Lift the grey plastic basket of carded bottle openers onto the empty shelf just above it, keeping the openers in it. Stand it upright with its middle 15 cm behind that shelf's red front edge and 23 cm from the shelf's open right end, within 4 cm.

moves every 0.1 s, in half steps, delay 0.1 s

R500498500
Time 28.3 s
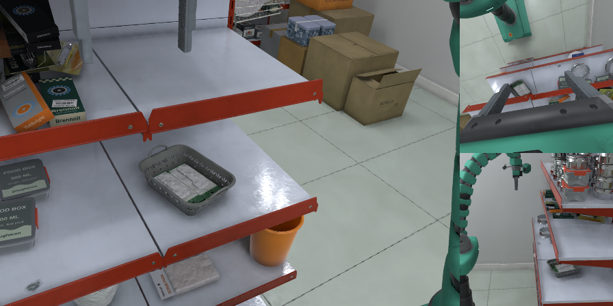C535 R478550367500600500414500450110e532489341

R500500500
R500510500e500512500
R501520498e500526500
R500532498e500538500
R500540500e500542500
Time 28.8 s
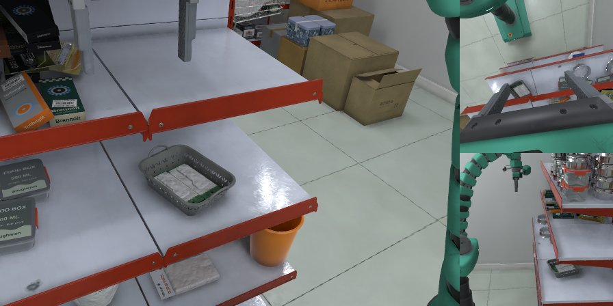C535 R478554367500600500414500450110e532492341

R500550500e500542500
R500544500e502540500
R501534498e500538498
R502534500e500540498
R502538500e500540500
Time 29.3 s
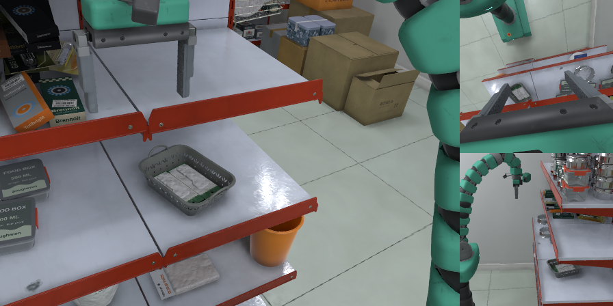C535 R478567367500600500414500450110e532504341

R500536498e500540502
R500534498e500540500
R500536500e500540500
R502536500e500540500
R501538498e500542500
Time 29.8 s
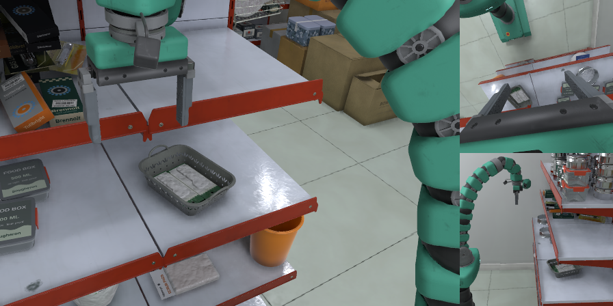C535 R478579367500600500414500450110e532517341

R500538500e500542500
R500536500e500540500
R500534500e500540500
R501534498e500540500
R500530498e500540500
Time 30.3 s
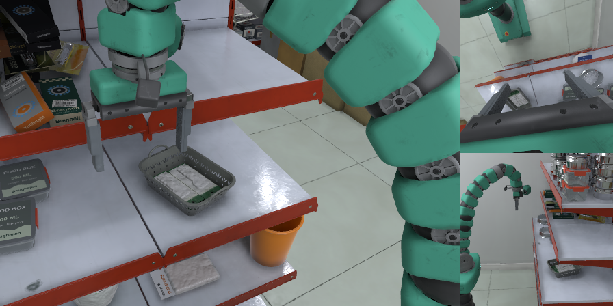C535 R478589367500600500414500450110e532526341

R500520500e498532500
R500510500e500518500
hold
hold
hold
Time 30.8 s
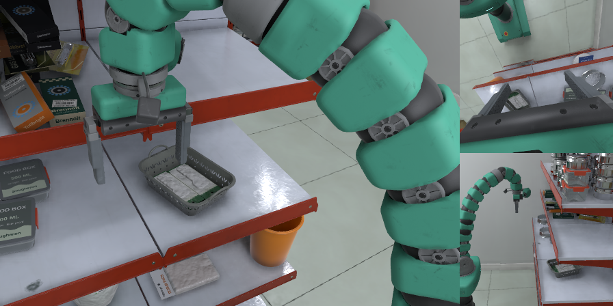C535 R478593367500600500414500450110e532533341

hold
R512520522503500505494
R526542545507498513487
R538550559508498516500
R542552566511498520479
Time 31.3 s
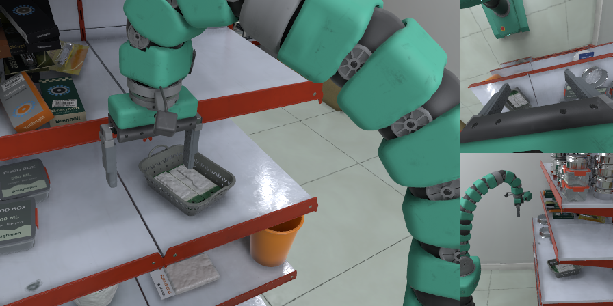C535 R482600374494600503414496449098e536533342

R543558572513498519500
R543560572513498519493
R541560572513498519500
R541558572513498519492
R541554572514498521500
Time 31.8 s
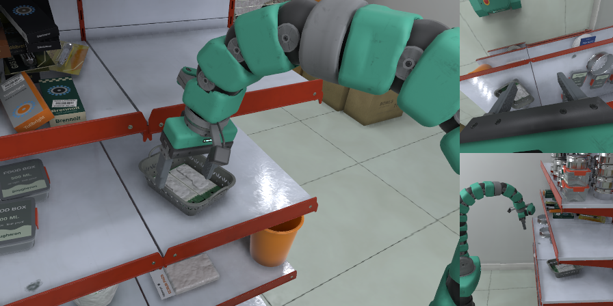C535 R493620395474596513417485446074e557538353

R542550574514498521493
R540552576511498520500
R541554578511498520492
R541554578513500519500
R540552576513500519492
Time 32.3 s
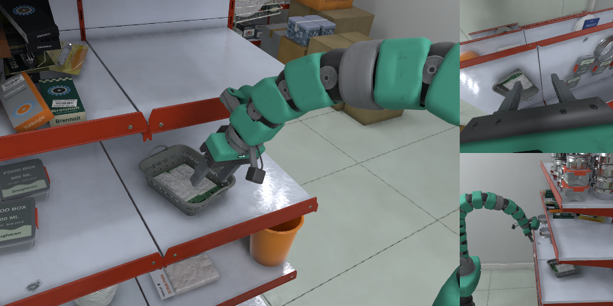C535 R504636417456587521422475443059e573549369

R541552578513498519500
R542548582513498519493
R540548583513498519500
R536546586513500519500
R534542584511500520500
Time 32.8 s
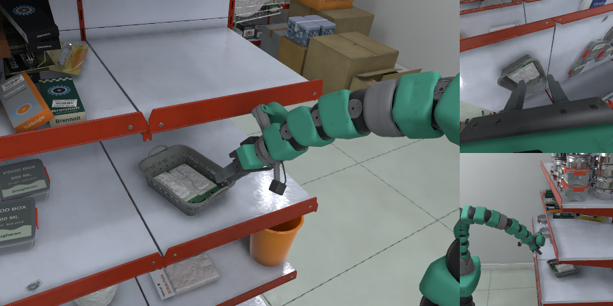C535 R513649437442577528428468438044e588564384

R534540584513498519500
R532536587513500519500
R530534587513500519500e540592537
R527534582511500518500e512566538
R519530574510500514500e495544538
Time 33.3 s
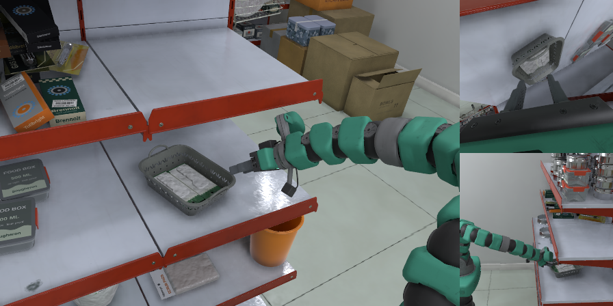C535 R521661460428561533436461433044e604592397

R512524565509502512500e485532537
R510522564509502510500e480526536
R502514547
R496508532504502501500
R494498516
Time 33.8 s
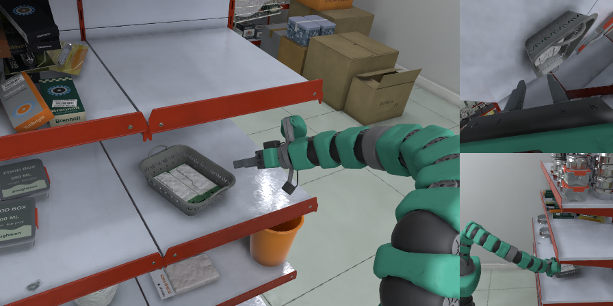C535 R523668477423552535441459431044e600601408

hold
R500498500
hold
hold
hold
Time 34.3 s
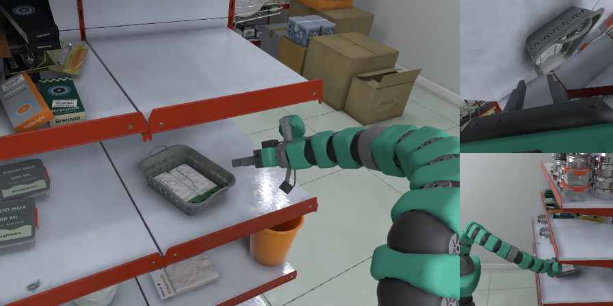C535 R522668478423552537440460431044e598602408

hold
R502494500
hold
hold
R500496500
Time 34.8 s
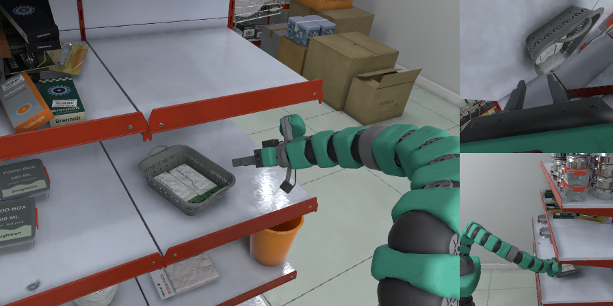C535 R522668478423552537440460431044e599602408

hold
R494500501
R480512509e475504517
R463524518500502500500e457506525
R455530524500504500500e445516526
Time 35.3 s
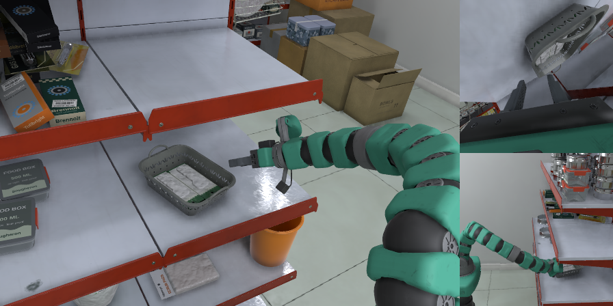C535 R519670479423552537440459431044e596602410

R453526524e442516525
R454526522e444516523
R457522519e447518520
R463518518e454514520
R469516514e463510516
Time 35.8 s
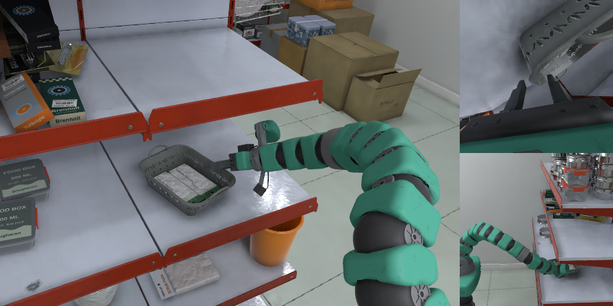C535 R506678486423552537439459432044e580607417

R476510512e471510509
R481506507e477508508
R493502504
hold
R500496498
